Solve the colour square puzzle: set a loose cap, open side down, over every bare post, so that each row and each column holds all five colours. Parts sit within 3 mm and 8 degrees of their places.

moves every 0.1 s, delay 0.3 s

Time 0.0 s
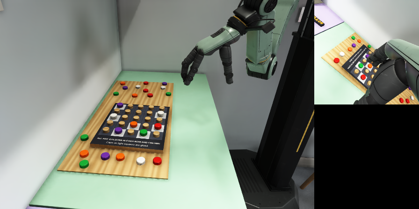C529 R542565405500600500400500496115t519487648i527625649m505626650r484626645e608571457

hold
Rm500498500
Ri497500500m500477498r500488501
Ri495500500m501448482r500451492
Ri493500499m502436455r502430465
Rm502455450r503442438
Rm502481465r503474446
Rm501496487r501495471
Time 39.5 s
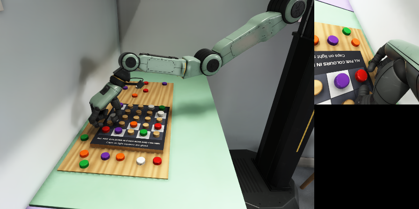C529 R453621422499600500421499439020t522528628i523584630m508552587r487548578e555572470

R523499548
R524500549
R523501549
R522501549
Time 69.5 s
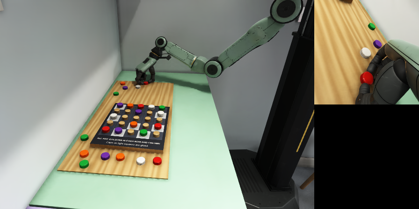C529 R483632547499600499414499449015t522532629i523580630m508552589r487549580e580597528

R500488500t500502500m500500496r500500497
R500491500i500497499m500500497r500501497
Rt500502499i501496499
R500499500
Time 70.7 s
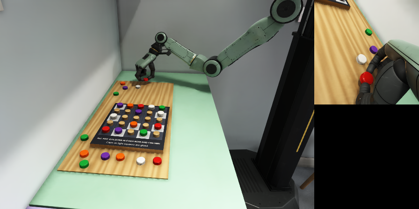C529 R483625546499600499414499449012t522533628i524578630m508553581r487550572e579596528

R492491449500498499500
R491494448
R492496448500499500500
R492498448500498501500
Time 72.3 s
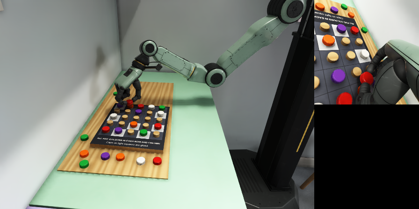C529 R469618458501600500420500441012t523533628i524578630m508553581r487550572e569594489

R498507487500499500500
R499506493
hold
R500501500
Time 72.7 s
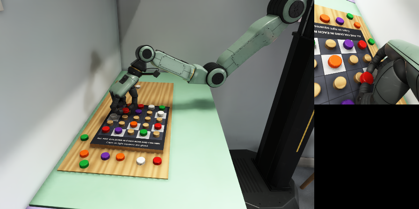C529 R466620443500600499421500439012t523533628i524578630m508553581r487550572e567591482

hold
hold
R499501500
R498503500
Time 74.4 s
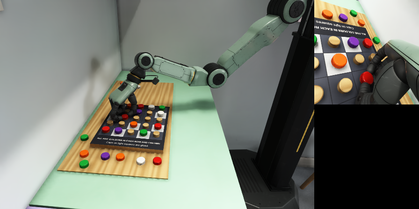C529 R466626441500600500421500438012t523533628i524578630m508553581r487550572e568592481

Rt500499500i500501500
Rt500498500i500501500
R500501500t500496500i500503500
hold
Rt500496500
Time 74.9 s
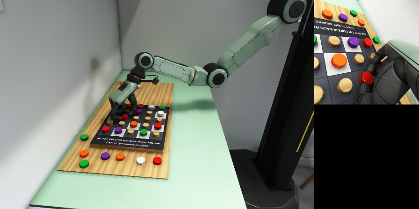C529 R466626441500600500421500438014t523532629i524579630m508553581r487550572e568591481

Rt500496500
R501500501
R501498501t500495501
R501494501
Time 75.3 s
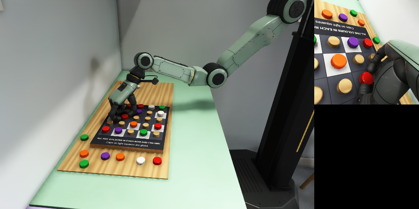C529 R465626441500600500421500438017t523531628i524582631m508553581r487550572e567591481

R501490501
R501488503t500496501i500502500
R501488512t499501500i499502500m500500504r500499504
R501489524i499502500m500500506r500499506
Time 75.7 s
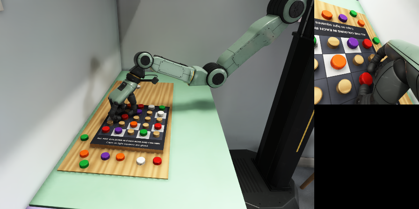C529 R465625441501600500421500438020t523528628i524582631m508553581r487550572e567591481

R502491537m500500506r500499506
R502493547t500501500m500500504r500500504
R503496551
R504498551m500500502
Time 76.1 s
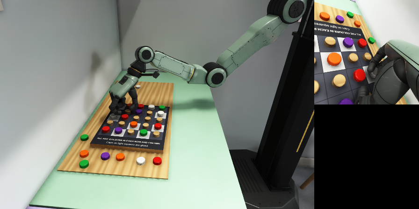C529 R466620447500600500421500439022t522527629i523584631m508552585r487549575e567591484

R503499552r500500501
R503499554
R504500554
R505502553
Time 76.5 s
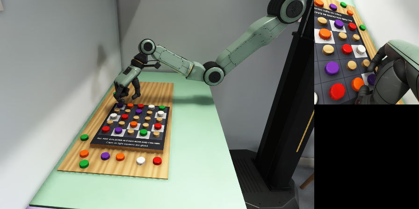C529 R467618466500600499421500439021t522528629i523584631m508552589r487549579e568594494

R504503553500500500500
R503504553
R503506552
R502508550
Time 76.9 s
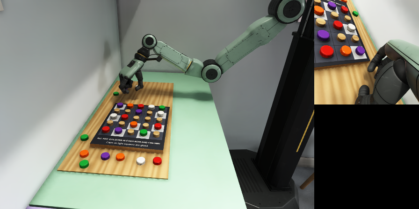C529 R469618493500600499421499438021t522528629i523584631m508552590r487548580e569594506

R502509544
R502510538
R502510531
R502508524
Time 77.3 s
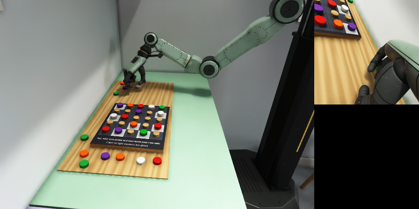C529 R471621516500600499421499438021t522528629i523584631m508552590r487548580e570593517

R502506516
R501504509
hold
hold
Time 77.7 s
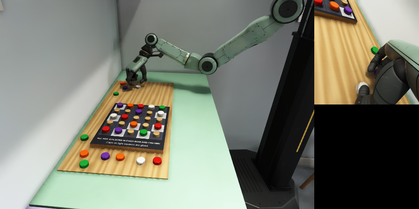C529 R472625530500600499421499438021t522528629i523584631m508552590r487548580e570591523

hold
R500505500
R500510501
R500512501
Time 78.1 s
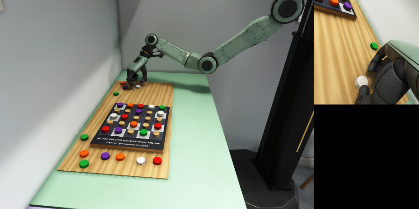C529 R472626532500600499421499438021t522528629i523584631m508552590r487548580e571590524

R500511501t500502500i500498500
R500508500t500505500i500495500
R500505500
Ri501495500
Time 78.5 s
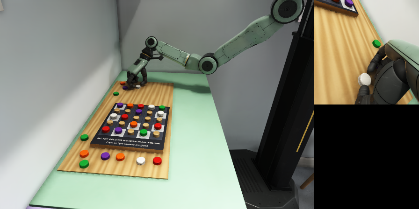C529 R472631533500600499421500438021t522528629i523584631m508552590r487548580e571591524

Rt500502500i501495500
Ri501495500
Rt500499499i500499499m500500499r500500499
R501499500t501500499i500499499m500500496r500500497
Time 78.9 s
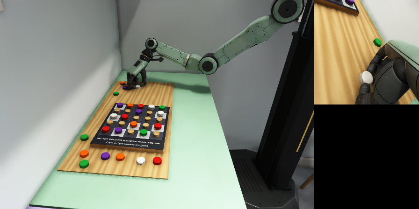C529 R472632533500600499421499438014t522533629i523579630m508552590r487548580e571591524

R501496500r500500496
R500490500t500503499i500497500m500500496
R500488500m500500496r500500497
R500489500m500500496r500500497
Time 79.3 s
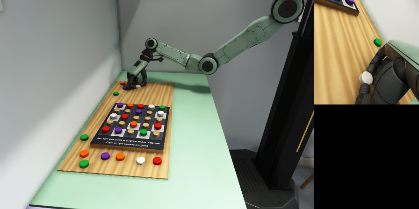C529 R472632533500600499421499438014t522532628i523578630m508552587r487549578e571591524

R500491500i501497499m500500497r500501497
R500495500m500501497
Rr500501498
hold
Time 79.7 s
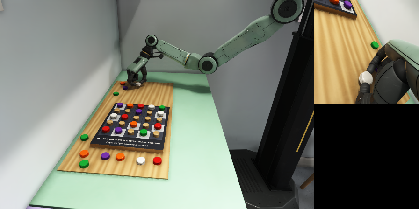C529 R472627533500600499421499438012t522533628i523578631m508552582r487549574e571591524

hold
R500497495
R499495489
R499492479
R498490469
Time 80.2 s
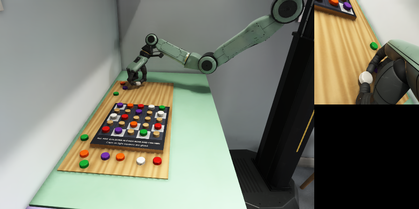C529 R472626533500600499421499438013t522534628i524578631m508553580r487550571e570590525

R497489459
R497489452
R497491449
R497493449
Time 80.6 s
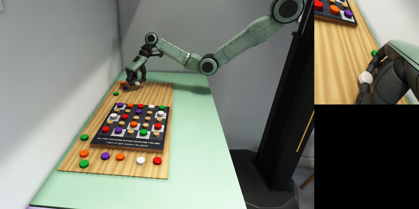C529 R471623524500600499421499438013t522534628i524578631m508553580r487550571e570592520

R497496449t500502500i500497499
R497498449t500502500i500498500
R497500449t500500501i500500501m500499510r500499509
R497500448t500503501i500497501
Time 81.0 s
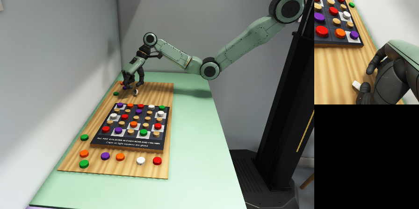C529 R470619502500600500421500438010t522535628i524575630m508553580r487550571e569594510

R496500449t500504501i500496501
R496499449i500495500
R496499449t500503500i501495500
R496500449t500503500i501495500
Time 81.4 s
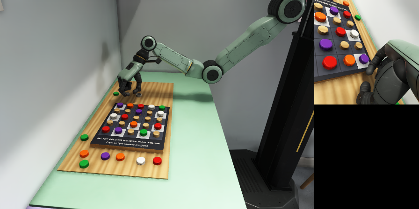C529 R468618479500600500421500438008t522536629i524574630m508552588r487549578e569594499

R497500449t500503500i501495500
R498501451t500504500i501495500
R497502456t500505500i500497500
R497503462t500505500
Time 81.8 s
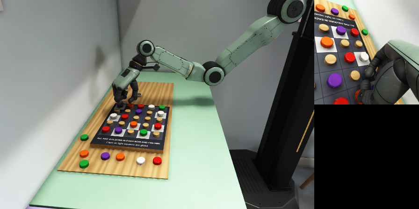C529 R466618456500600500421500438000t522541629i525567631m508552590r487549580e567592488

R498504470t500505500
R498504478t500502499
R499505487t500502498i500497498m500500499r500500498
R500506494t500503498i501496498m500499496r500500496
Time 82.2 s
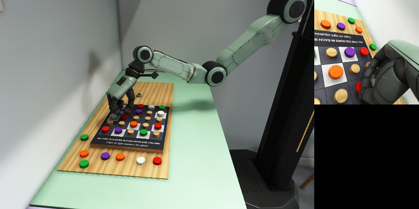C529 R465619436500600500421500438000t522546629i525563631m508552590r487549580e565588478

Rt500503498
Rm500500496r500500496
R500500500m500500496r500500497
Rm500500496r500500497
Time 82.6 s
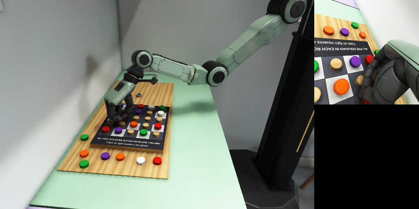C529 R464622429500600500421500438000t522547629i525562630m508552588r487549578e565587475

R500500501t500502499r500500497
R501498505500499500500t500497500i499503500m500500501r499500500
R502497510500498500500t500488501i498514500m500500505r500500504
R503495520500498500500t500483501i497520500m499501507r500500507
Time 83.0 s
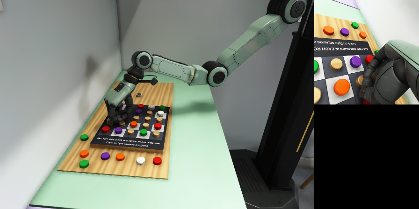C529 R464622429500600499421499438000t522547628i526562630m508552583r487549574e565587475

R504494531500497500500t500485500i498518500
R505494540500496500500m500500503r500500503
R507495547500496499500m500500501
R507497550500496499500
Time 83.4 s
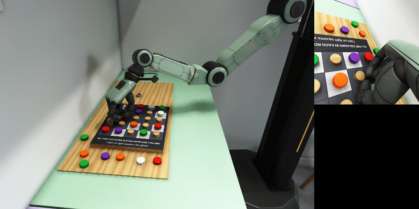C529 R465621434500600499423499437007t522537629i524575630m508552587r487549577e566588478

R506498551500496499500
R507500551500496499500
R507501551500496499500
R507501550501497499500
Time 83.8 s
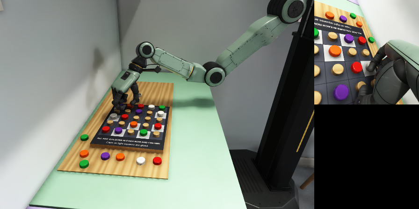C529 R468618454499600499427499432020t522529629i523585630m508552589r487549580e567592488

R507501550501497499500
R507502549500496500500
R506503548500496500500
R505506542500496499500
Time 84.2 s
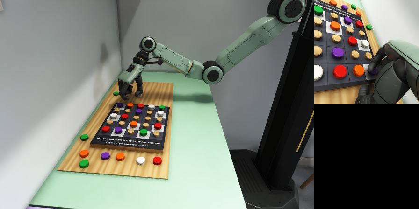C529 R471618476500600499431499428020t522529629i523585630m508552589r487549580e569594499

R504509534500496499500
R503512525501497500500
R502513517501498500500
R502511509500498500500
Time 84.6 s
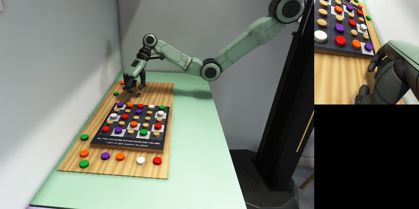C529 R474619495499600499435499424020t522529629i523585630m508552589r487549580e570594509

R501507503
R500504500
hold
hold
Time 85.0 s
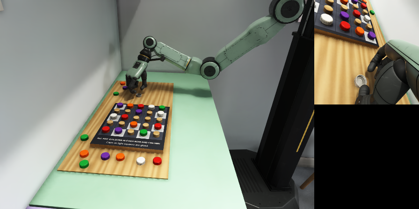C529 R475625505500600499438499421021t522529629i523585630m508552589r487549580e570594513

hold
R500500498
R500502496
R500505497
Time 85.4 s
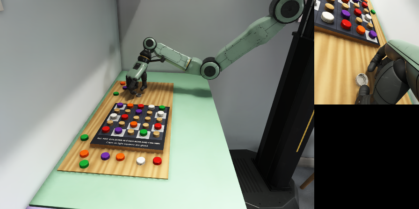C529 R475626505500600499439499421021t522529629i523585630m508552589r487549580e571594513

R500508499
R500510500
R500510500t500502500i500498500
R500508500t500505500i500495500
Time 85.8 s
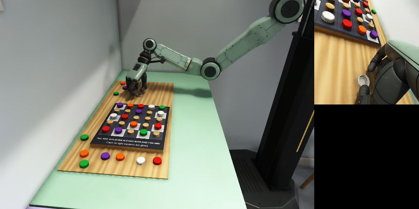C529 R475628504500600499439499421021t522529629i523585630m508552589r487549580e571594513

R500505500
Ri501495500
Ri501495500
Rt500497500i500499500
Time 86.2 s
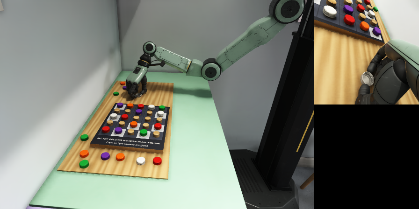C529 R475632504500600499439499421018t522530629i523583630m508552589r487549580e572595513

Rt500499499i500499499m500500499r500500499
R500498501t501501499i500499499m500500496r500500496
R500495500t500503499i500497499
R500491500m500500496r500500496
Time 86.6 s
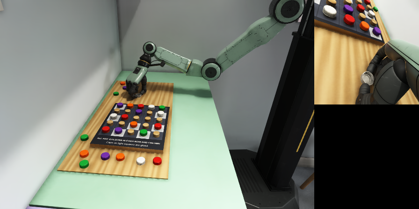C529 R475632504500600499439499421015t522531629i523579630m508552589r487549580e572595513

R500489500m500500496r500500497
R499489500i500497500m500500496r500500497
R499491500m500500497r500501497
R500495499
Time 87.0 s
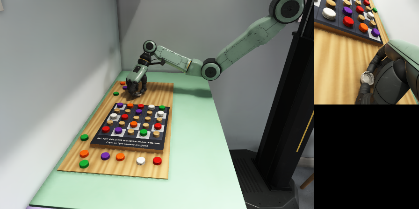C529 R475629504499600499439499421013t522533628i523578630m508552585r487549575e572595513

Rm500501499
hold
hold
R501495499500498499500
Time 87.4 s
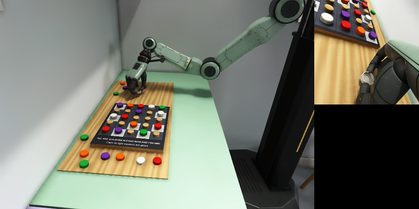C529 R475626504499600499439499421013t522533628i523578631m508553581r487550571e570594513

R502490496501496499500
R507486487500494500500
R514484477500493500500
R519487465500492500500
R523492457500492500500
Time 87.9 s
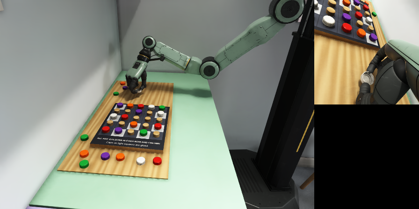C529 R476624503500600500441500419013t522533628i523578631m508553580r487550571e569593513

R525497455500492500500
R526499455500492499500
R526500455499492499500
R526500455499492499500
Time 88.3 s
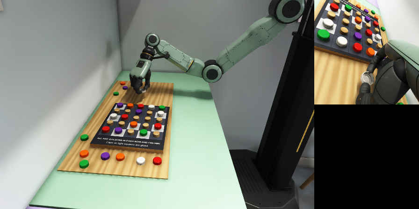C529 R483618489499600500451500413013t522533628i523578631m508553580r487550571e572597507

R526500454500491499500
R526500454500492499500
R526502454499492499500t500501500i501496498
R525502457499492500500
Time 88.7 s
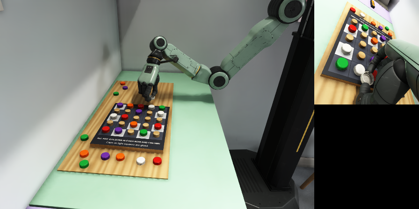C529 R494618471499600500460499408013t522533628i523578631m508553580r487550571e578602498

R523503461499492500500
R520504466499492499500
R515506473500493499500
R511508481500494500500
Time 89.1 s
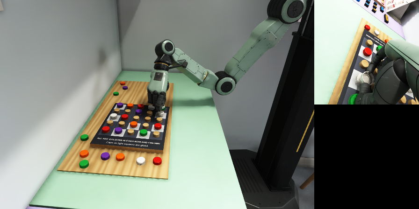C529 R505618450500600500473500404013t522533629i523578630m508553580r487550571e583605489

R507508489499495500500
R503506495499497500500
R500503499
hold
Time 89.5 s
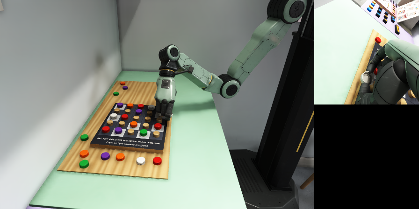C529 R514621436500600500485500401013t522533629i524578630m508553580r487550571e586606484

hold
R500504500
R500508500
R500508500500499502500
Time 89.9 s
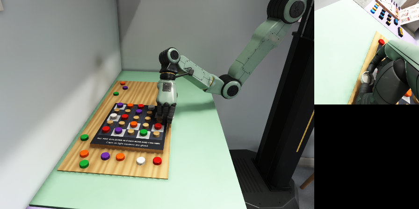C529 R514623434500600500487500401013t522533629i524578630m508553580r487550571e587607484

R500507500500499504500
R500506500501500504500
R500506501501500504500
R500505500500500504500
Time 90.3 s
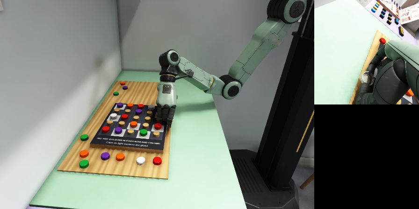C529 R514626434499600500488499401013t522533629i524578630m508553580r487550571e588608484

R500504500500500504500
R500505500501500504500
R500505500501500503500
R500503500
